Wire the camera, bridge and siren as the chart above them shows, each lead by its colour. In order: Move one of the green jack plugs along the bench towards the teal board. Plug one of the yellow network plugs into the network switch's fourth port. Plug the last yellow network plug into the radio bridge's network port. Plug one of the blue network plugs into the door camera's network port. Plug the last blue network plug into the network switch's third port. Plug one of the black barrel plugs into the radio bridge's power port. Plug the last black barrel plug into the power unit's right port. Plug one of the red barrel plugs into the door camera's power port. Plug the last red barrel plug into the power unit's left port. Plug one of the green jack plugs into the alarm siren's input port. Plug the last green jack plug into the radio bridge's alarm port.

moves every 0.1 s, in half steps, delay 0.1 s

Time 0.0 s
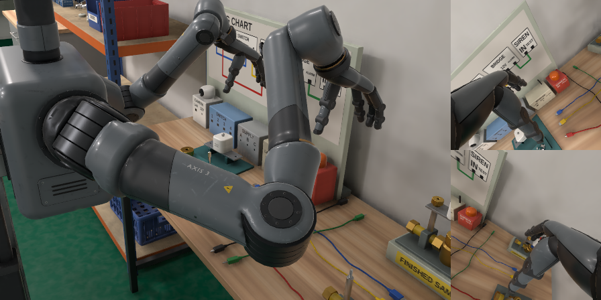C526 R558589463500600500590500544096t517487622i529606624m506607625r482607621e517589376 L515601552501600500411500455096t517513622i529394623m506393625r482393621e431617554

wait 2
Lr501511502
Lr504542495
Lr505563468
Lr504552450
Lr501524456
hold
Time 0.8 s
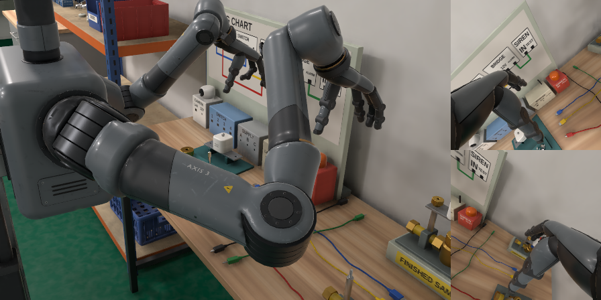C526 R558589462500600500590500544096t517487622i529606624m506607625r482607621e517589376 L515601552501600500411500455096t517513622i529394623m506393625r487456592e431617554

Lr500501493
Lr500499495
hold
Rr501490501
Rr504458495
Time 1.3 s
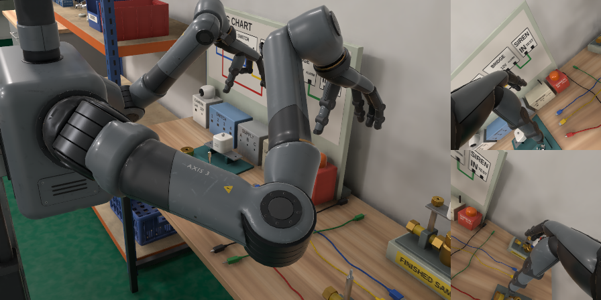C526 R558589463500600500590500544096t517487622i529606624m506607625r482607621e517589376 L515601552501600500411500455096t517513622i529394623m506393625r487460567e431617554

Rr505437468
Rr504448448
Rr501476454
hold
Rr500500493
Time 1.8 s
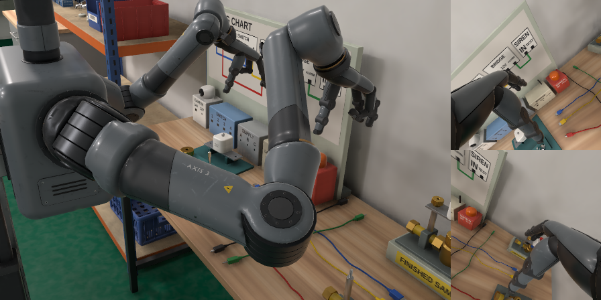C526 R558589463500600500590500544096t517487622i529606624m506607625r487540575e517589376 L515601552501600500411500455096t517513622i529394623m506393625r487459567e431617554

Rr500501497
hold
R501500504501498499500r500500499
R504502510503496497500
R507504518504494496500e500500500
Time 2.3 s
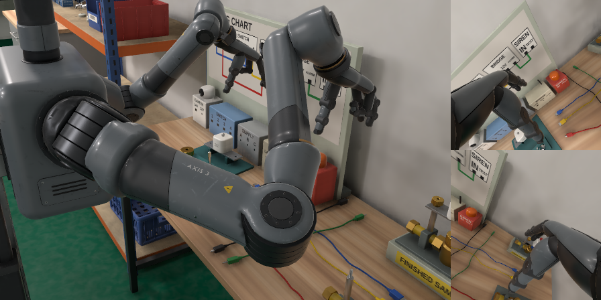C526 R558589463501600500589499545096t517487622i529606624m506607625r487540567e517589376 L515601552501600500411500455096t517513622i529394623m506393625r487459567e431617554

R508504525507492493500e500498497
R511504531510488490500e499500496
R511506537510484487500e499502499
R513506541511482486500e499502499
R513508547513480484500e499502499
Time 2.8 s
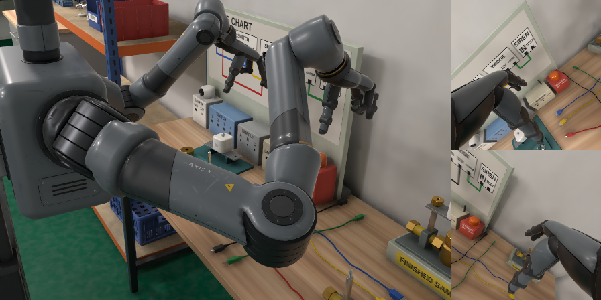C526 R562591472509599508583488555096t517487622i529606623m506607625r487540567e517589376 L515601552501600500411500455096t517513622i529394623m506393625r487459567e431617554

R513508552514478480500e499502499
R511508557516476479500e499504499
R507508558517472477500e499504499
R501508561518468473500e497504494
R496508561518466470500e497504494
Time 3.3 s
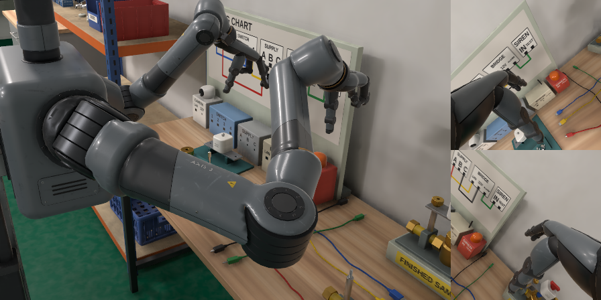C526 R565593487524594525564466569096t517487622i529606623m506607625r487540567e517589377 L515601552501600500411500455096t517513622i529394623m506393625r487459567e431617554

R489508559518464470500e499502499
R479510558518462470500e497506497
R472514554518458468500e497504497
R466510548518456462500e499500496
R466496540516454448500e501488496
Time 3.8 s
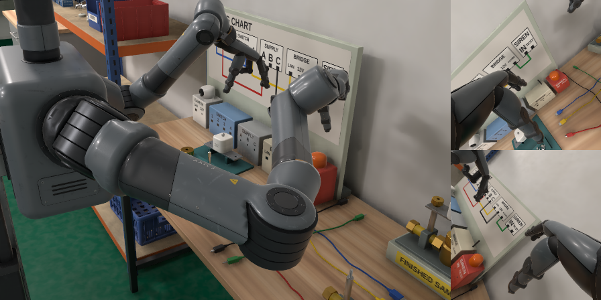C526 R561595504537579550522441578096t517487622i529606623m506607625r487540567e517590376 L515601552501600500411500455096t517513622i529394623m506393625r487459567e431617554

R467484530510452434500e503478494
R460484520504448422500e504466493
R449500508499444419500e504460493
R439520496493440422500e501462490
R432544480486436426500e501464493
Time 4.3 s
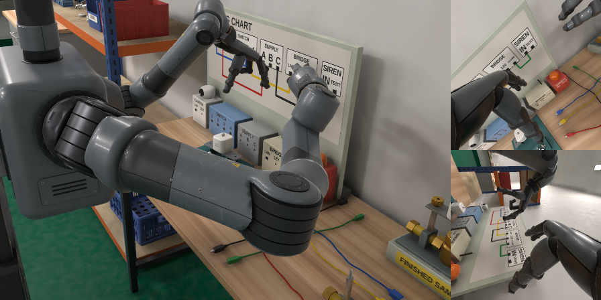C526 R550593510549547574446450567096t517487622i529606623m506607625r487540567e518583375 L515601552501600500411500455096t517513622i529394623m506393625r487459567e431617554

R432566463480432432500e499464490
R438584443476430439500e500460492
R444598423469430446500e497462492 Le500500500
R454602405465430453500e499464490
R458604390459430459500e497462494
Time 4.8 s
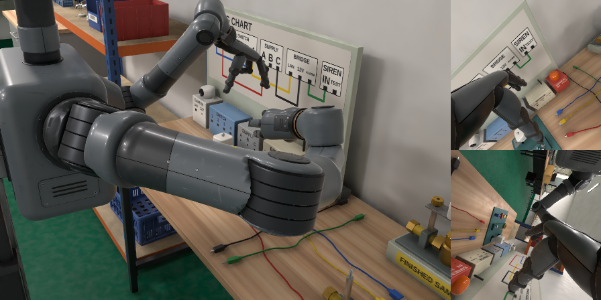C526 R533613497521543588402507520096t517487622i529606623m506607625r487540567e517574372 L515601552501600500411500455096t517513622i529394623m506393625r487459567e431617554

R466598381452430460500e500462500
R479584380448434464500e503460508
R496568377445440467500e503456511
R510554374445446470500e503464514
R524538374446454474500e500466508
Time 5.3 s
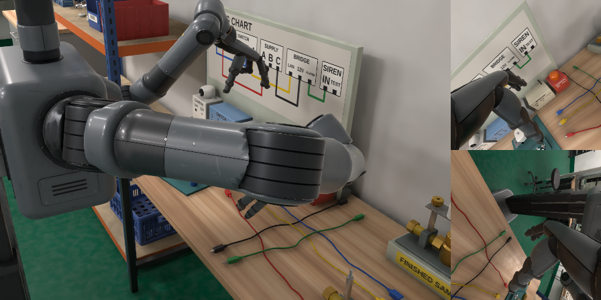C526 R526637464493576565418532453096t517487622i529606623m506607625r487540567e517564372 L515601552501600500411500455096t517513622i529394623m506393625r487459567e431617554

R534526378448462479500e500468511
R539512386449468480500e500474511
R537500398452474483500e499476507
R536492411458480486500e499478507
R533488425463484489500e499482504
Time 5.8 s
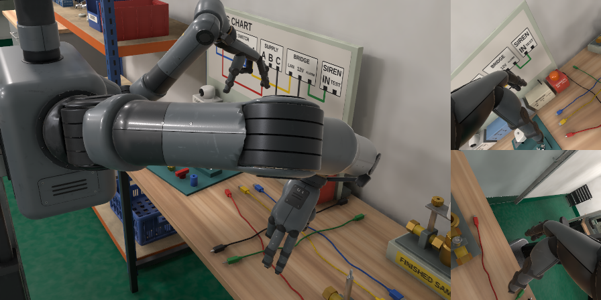C526 R534642432494597522443515419096t517487622i529606623m506607625r487540567e516556373 L515601552501600500411500455096t517513622i529394623m506393625r487459567e431617554

R527488439470488490500e499486504
R520490455477492491500
R513490470484494496500
R507494484492498497500
R503498494496500499500
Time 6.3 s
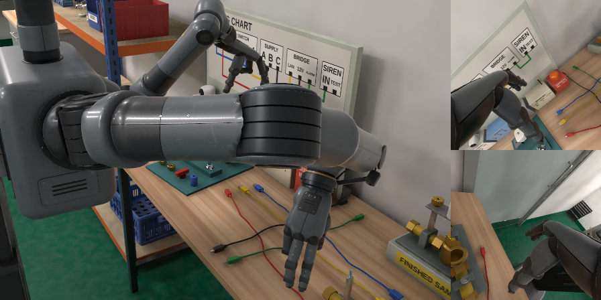C526 R540640418499600501451500413096t517487622i529606623m506607625r487540567e515553373 L515601552501600500411500455096t517513622i529394623m506393625r487459567e431617554

hold
hold
hold
hold
L507498499501500496500
L517496497504500493500
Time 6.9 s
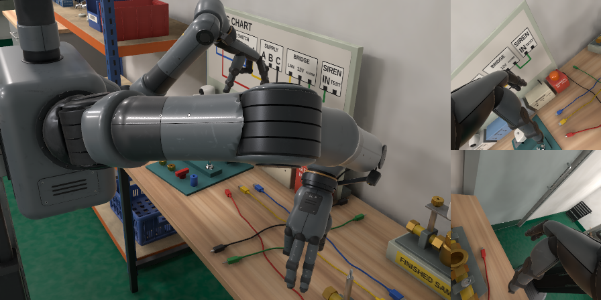C526 R540640418499600500451500413096t517487622i529606623m506607625r487540567e515553373 L516601552501600500411501455096t517513622i529394623m506393625r487459567e431617554

L525494494507500487500e500494506
L538488490510500482500e497490508
R500498500 L547484487513502476500e501488507
L554482483514504472500e499490510
R500500500 L561482476517506469500e497490511
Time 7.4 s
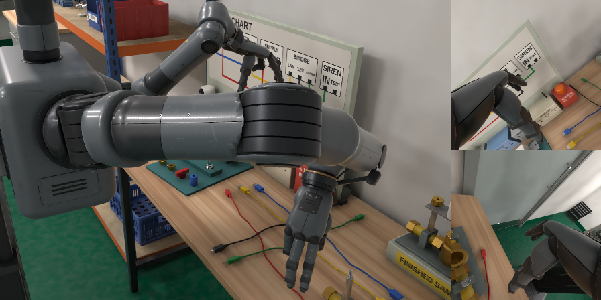C526 R540639418499600500451500413096t517487622i529606623m506607625r487540567e515552373 L526598550517598509412519456096t517513622i529394623m506393625r487459567e431615555

L564478468518510465500e497486511
L567478456520516460500e494486511
L564480442521524462500e493486513
L558484428523530460500e493484516
L550492411523538460500e493482516
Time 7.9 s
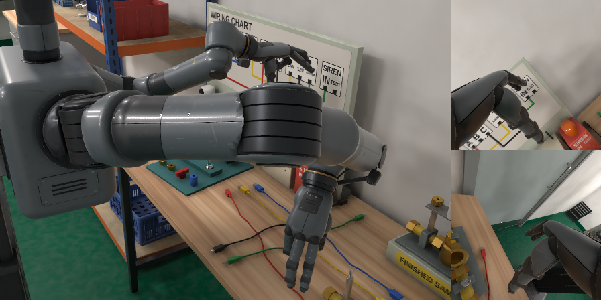C526 R540639418499600500451500413096t517487622i529606623m506607625r487540567e515552373 L545592538550584520419554476096t517513622i529394623m506393625r487459567e431611558

L538506397523546466500e490484516
L523520384523552472500e490482516
L505540371520560477500e490480516
L485560357517568486500e493476516
L465576343514574494500e506468514
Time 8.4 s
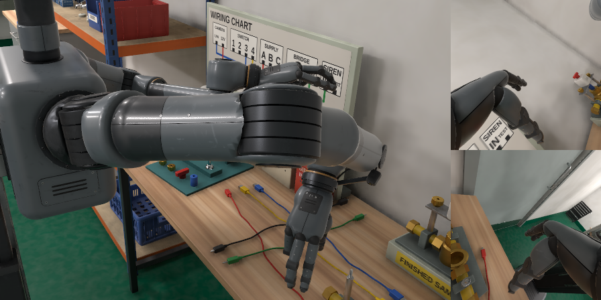C526 R540639418499600500451500413096t517487622i529606623m506607625r487540567e515553373 L552597506577564504437574524096t517513622i529394623m506393625r487459567e430606563

L448582329508576506500e528456509
L437580329504574518500e551440500
L431576351504566530500e562432492
L428580385508554537500e562428486
L425586422515544541500
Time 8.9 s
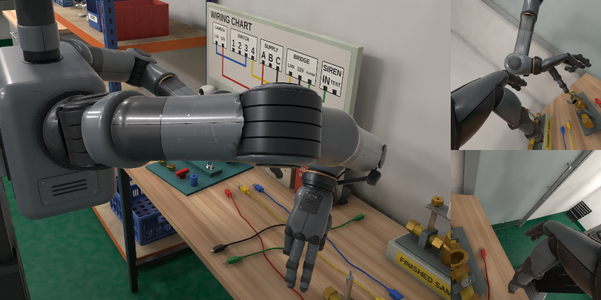C526 R540640418499600500451500413096t517487622i529606623m506607625r487540567e515553373 L535618462557574464457564564096t517513622i529394623m506393625r487459567e439593563

L427590457523536542500
L432588488525528542500e541434479
L442584513528518540500e531440480
L452576534531510537500e527442482
L460562542531506531500e523444480
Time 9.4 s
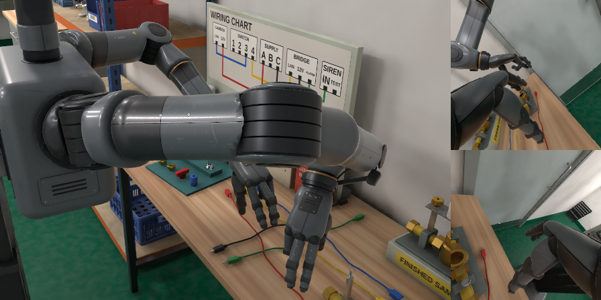C526 R540639418499600500451500413096t517487622i529606623m506607625r487540567e515552373 L515643457516595474459531586096t517513622i529394623m506393625r487459567e451574558

L470548547528502526500e517452483
L477536542525500520500e514464483
L484526535520500514500e510472487
L490514524513500510500e507480490
L496506513
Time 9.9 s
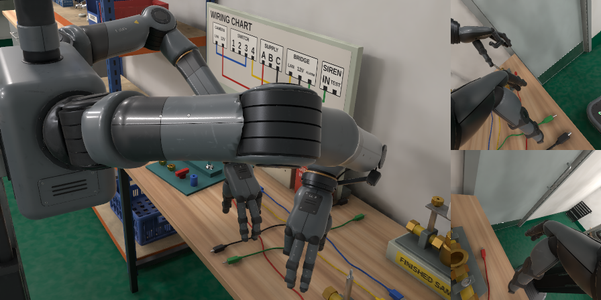C526 R540639418499600500451500413096t517487622i529606623m506607625r487540567e515553373 L508654469497600496456503590096t517513622i529394623m506393625r487459567e455564554

hold
hold
hold
Rt500501500 L501504499t500499500
Rt500508502i500496501m500496500r500500499 L501510499t500491503i500504502m500504501r500500499
Rt500503501i500498501m500498500r500501500 L499520499t500497501i500502501m500502500r500501500
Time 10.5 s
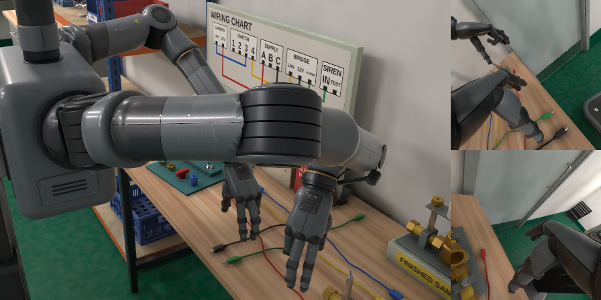C526 R540639418499600500451500413096t517487622i529606623m506607625r487540567e515553373 L507655470496600497456501590096t517513622i529394623m506393625r487459567e455563554

Rt500507501i499494501m500493500r500500501 L497528500t500494501i499506501m500507500
Rt500509500i499490500m500489500r500500501 L497532500t500492500i499510500m500511499
Rt500511500i499487500m500488500 L497532500t500489500i499513500m500511500
Rt500511500i499489500m500488500 L500532500503498500500t500489500i499511500m500512500
Rt500512500i499489500m500488500 L503530500t500489500i499511500m500512500
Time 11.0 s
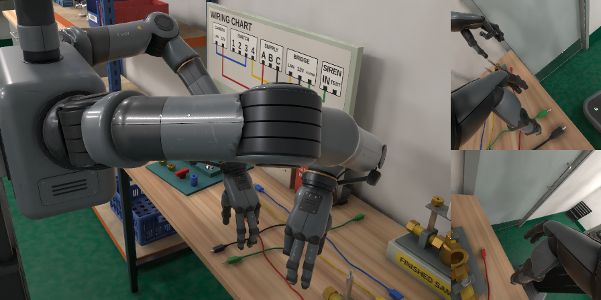C526 R540639418499600500451500413077t517500624i528593625m506595625r487540567e515553373 L507663470496600497456501590078t517500624i528407625m506405624r487460567e456568553

Rt500513500i499488500m500488500 L500530500500500500500t500487500i499512500m500512500
Rt500512500i499489500m500488500 L499530501t500488500i499511500m500512500
Rt500510500i499488500m500488500 L499524501t500490500i499512500m500512500
Rt500509500i499489500m500488500 L500516500t500491500i499512500m500512500
Rt500508500i499495500m500495500 Lt500491500i499506500m500510500
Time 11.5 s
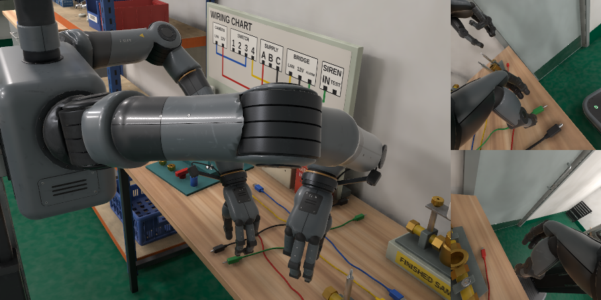C526 R540639418499600500451500413042t517517624i526576625m506576625r487540567e515553373 L507671470496600498456500590043t517483624i526424625m506423625r487460567e458573552

Rt500502500i500496500m500496500 Lt500492500i499505500m500505500
Rt500503500m500498500 L500500500t500497500m500503500
Rt500504499i500496499m500496499r500500499 Lt500496499i500503499m500503499r500499500
Rt500502500i500499500m500499500 L499502501t500490497i499506498m500506498r500500498
L499510501500502500500t500499500i500502500m500501500r500499500
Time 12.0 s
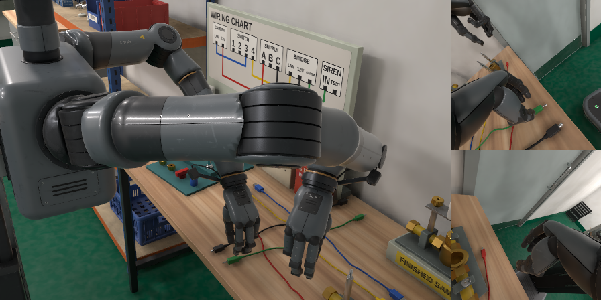C526 R540639418499600500451500413027t517525624i525568625m506568624r487540567e515553373 L507672470496600498456500590024t517474624i525433625m506433625r487460567e458574552

L497522503500506500500t500496499i500502500m500501500r500500499
Rr500500501 L497532503500506500500t500504501i500497501m500497501r500500501
L497534503500504500500
L499530501
L500524500
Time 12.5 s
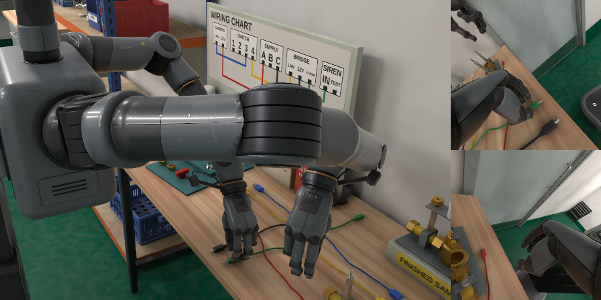C526 R540639418499600500451500413026t517525624i525568625m506568625r487540567e515553373 L507678471496600498459500591020t517471623i525435625m506434624r487460566e457580552

L503516500
L503510500
hold
hold
Lt500498501i500503500m500502501
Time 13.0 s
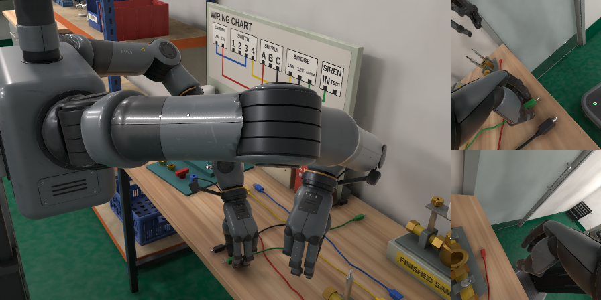C526 R540639418499600500451500413026t517525624i525568625m506568625r487540567e515553373 L507682471496600498459500591021t517472623i525434625m506434624r487460567e457584551

Lt500496501i500505500m500504501
Lt500495500
L500502503t500493500i500505500m500505500
L500498503t500493499i500505500m500506500
L501482504501502499500t500494500i500505500
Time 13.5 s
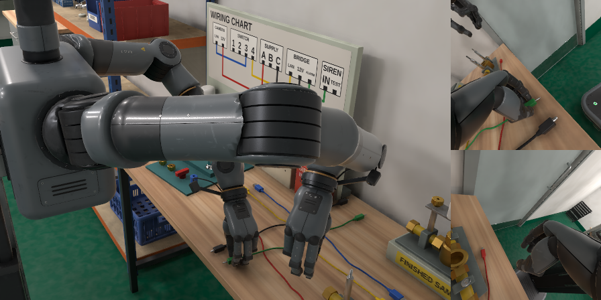C526 R540639418499600500451500413026t517525624i525568625m506568625r487540567e515553373 L507681471496600498459500591011t517467624i525440625m506439625r487460567e457584551

L506462503500504497500t500499500i500501500m500501500
L513440504500506497500t501489496i500505498m500504497r500500499
L518424504501508496500t502479492i499509496m500509495r500500497
L523414509501512496500t503473489i499513495m500512494
L524412510501514499500r500500497
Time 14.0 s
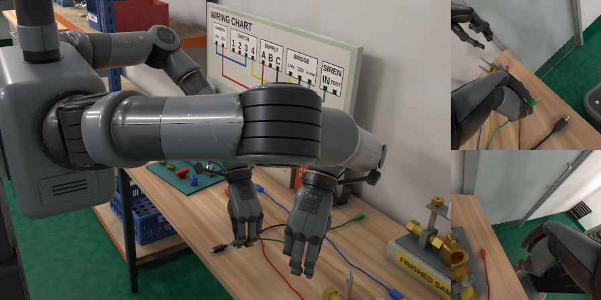C526 R540639418499600500451500413026t517525624i525568625m506568625r487540567e515553373 L510667472499600499464501593006t517464623i525441625m506441624r487460565e457575553

L524404513501514499500i499514495m500512494r500500497
L525398514501516499500r500500497
L524396516500518500500r500500497
L523396514500520500500
L527396513500520500500r500499497
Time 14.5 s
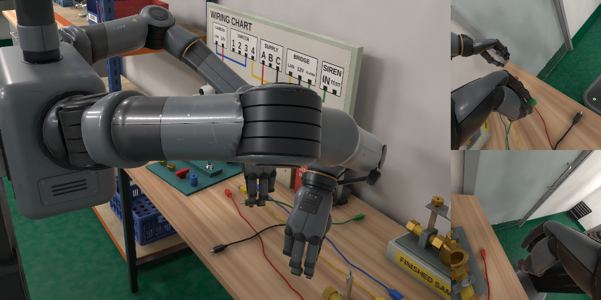C526 R540639418499600500451500413026t517525624i525568625m506568625r487540567e515553373 L517640476500600500479501598006t517464623i525442625m506441624r487460560e454563555

L530396513499518501500
L525396514500520503500
L518396516501520501500r500499499
L514396514500520500500
L514394514500522500500
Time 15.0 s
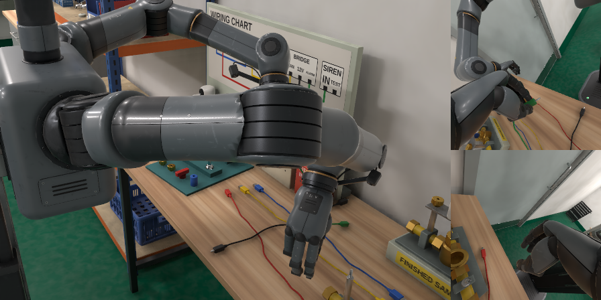C526 R540640418499600500451500413026t517525624i525568625m506568625r487540567e515553373 L523611480500600499498501600006t517464623i525442625m506441624r487458557e455554552

L516394513500522500500
L517394511500522500500
L514400511501520501500
L508410511501518501500
L506436509500514500500
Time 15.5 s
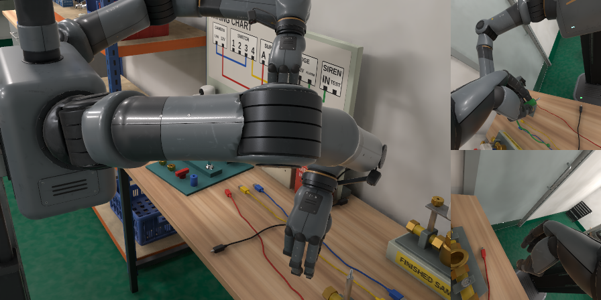C526 R540640418499600500451500413026t517525624i525568625m506568625r487540567e515553373 L527583484500600499518501598006t517464623i525442625m506441624r487458557e458546545

L503462506500508500500
L500484503
L500496500
hold
hold
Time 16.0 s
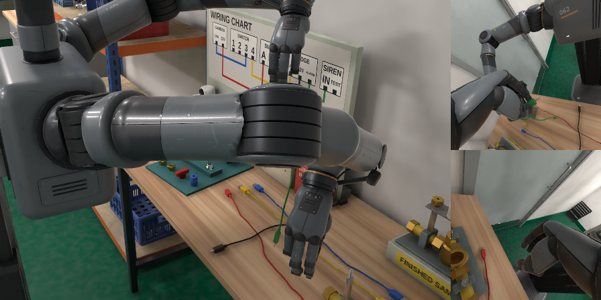C526 R540639418499600500451500413026t517525624i525568625m506568625r487540567e515553373 L528576485500600499523501597006t517464623i524442625m506441624r487458557e460543541

hold
hold
hold
hold
hold
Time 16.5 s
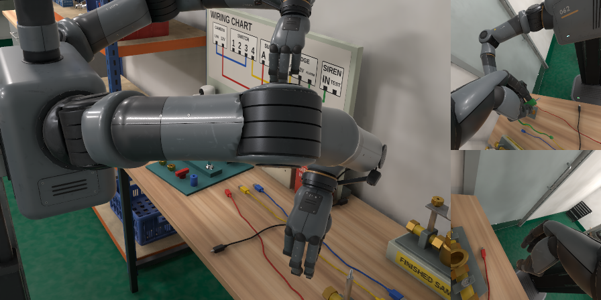C526 R540639418499600500451500413026t517525624i525568625m506568625r487540567e515553373 L528576485500600499523501597006t517464623i524442625m506441624r487458557e460543541

hold
hold
hold
hold
hold
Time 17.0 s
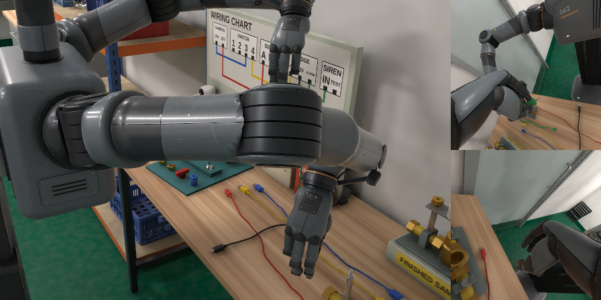C526 R540639418499600500451500413026t517525624i525568625m506568625r487540567e515553373 L528576485500600499523501597006t517464623i524442625m506441624r487458557e460543541

Lt505475489i499514494r500499499
hold
hold
hold
hold
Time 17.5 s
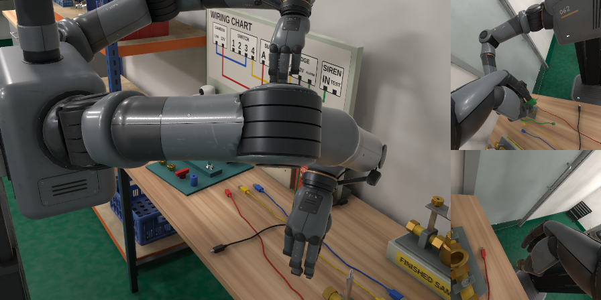C526 R540639418499600500451500413026t517525624i525568625m506568625r487540567e515553373 L528576485500600499523501597005t517464623i525441625m506441624r486457556e460543541

hold
hold
hold
Lt504476490
hold
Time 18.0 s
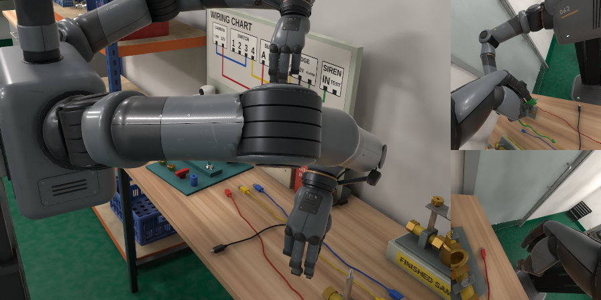C526 R540639418499600500451500413026t517525624i525568625m506568625r487540567e515553373 L528576485500600499523501597005t517464623i525441625m506441624r486457556e460543541

hold
hold
hold
hold
hold
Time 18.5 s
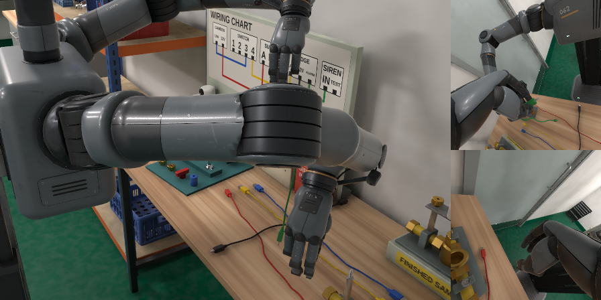C526 R540639418499600500451500413026t517525624i525568625m506568625r487540567e515553373 L528576485500600499523501597005t517464623i525441625m506441624r486457556e460543541

hold
hold
hold
hold
hold
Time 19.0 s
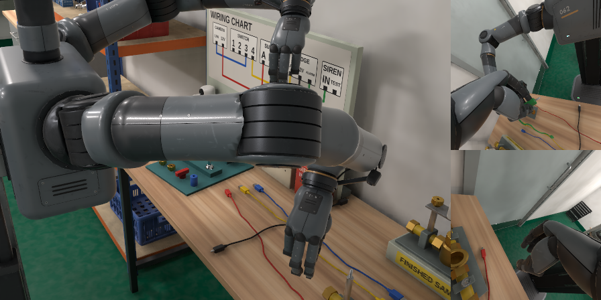C526 R540639418499600500451500413026t517525624i525568625m506568625r487540567e515553373 L528576485500600499523501597005t517464623i525441625m506441624r486457556e460543541

hold
hold
hold
hold
hold
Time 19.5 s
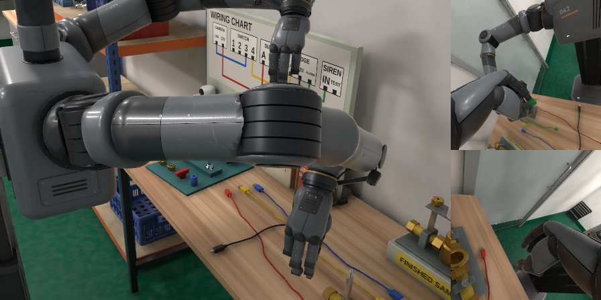C526 R540639418499600500451500413026t517525624i525568625m506568625r487540567e515553373 L528576485500600499523501597005t517464623i525441625m506441624r486457556e460543541

hold
hold
L489500506501502499500
L473502513
L455504522500504500500
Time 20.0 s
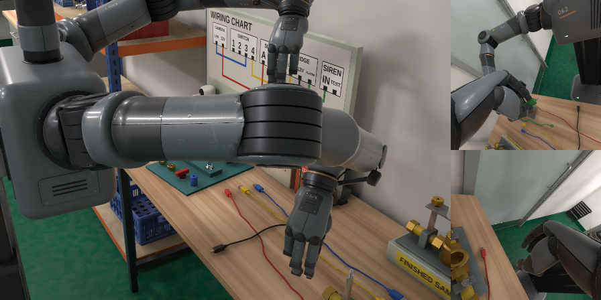C526 R540640418499600500451500413026t517525624i525568625m506568625r487540567e515553373 L526576485500600500524500597005t517464623i525441625m506441624r486457556e459543542

L438504531499506501500
L419502538500508500500
L409502542500510500500
L408506549499512501500
L412508556500512503500
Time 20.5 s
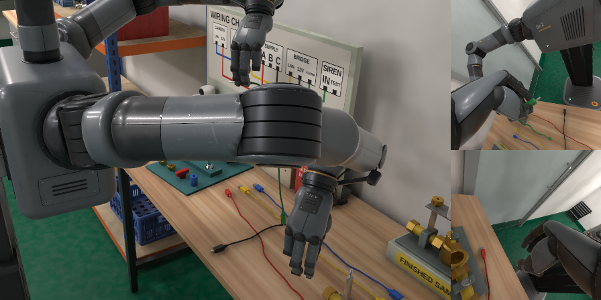C526 R540639418499600500451500413026t517525624i525568625m506568625r487540567e515553373 L507577495501600500531500595005t517464623i525441625m506441624r486457556e445542556

L421512565500512503500t503477490i499515494
L426516571500512503500
L428516572501512501500
L429514571501514501500
L432516568499514501500e428504518
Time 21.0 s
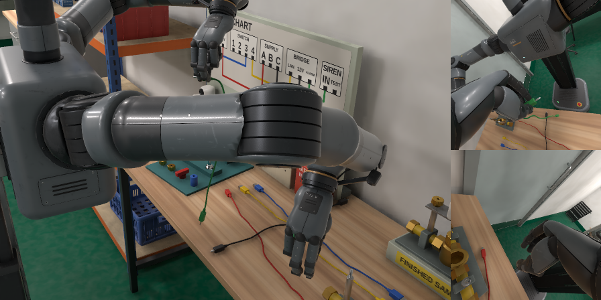C526 R540640418499600500451500413026t517525624i525568625m506568625r487540567e515553373 L486581514501600500541500591006t517464623i525442625m506441624r486457556e424545568

L435520565499514501500
L438526565501514501500
L440530565501512501500
L439534566500512503500
L439536569500514503500
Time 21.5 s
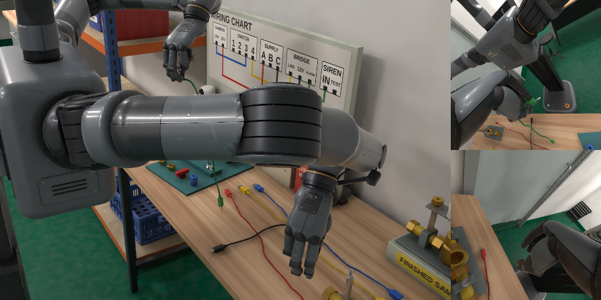C526 R540640418499600500451500413026t517525624i525568625m506568625r487540567e515552373 L469588532501600500552500586006t517464623i525442625m506441624r486457556e405547572

L442540572501514501500
L446544573501514501500
L447546575501514501500
L446546576500514500500
L446554576500514500500
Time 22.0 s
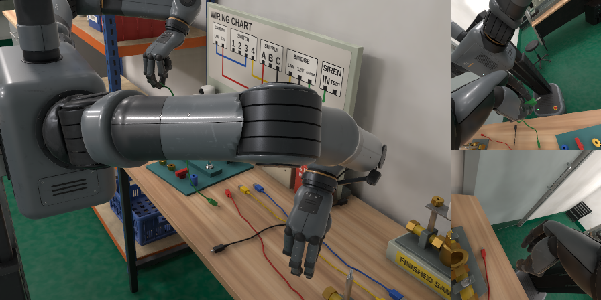C526 R540639418499600500451500413026t517525624i525568625m506568625r487540567e515552373 L454599552500600500562500578006t517464623i525442625m506441624r486457556e389550572

L449562576501512501500
L455568576501514501500
L457572573501514501500
L460572571501514501500
L460572568501514501500
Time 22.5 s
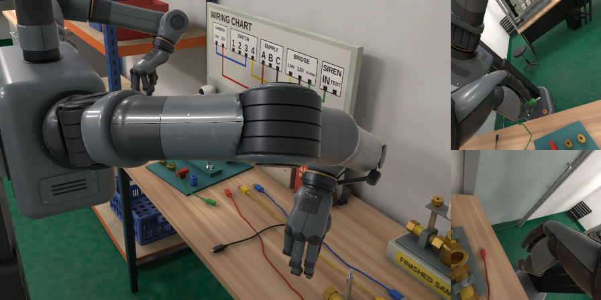C526 R540639418499600500451500413026t517525624i525568625m506568625r487540567e515552373 L441617572500600499571500570006t517464623i525442625m506441624r486457556e381552570

L460574562500514500500
L460578556501514499500
L463582554503512500500
L466584554503510500500e517514509
L467584552501510501500e521516510
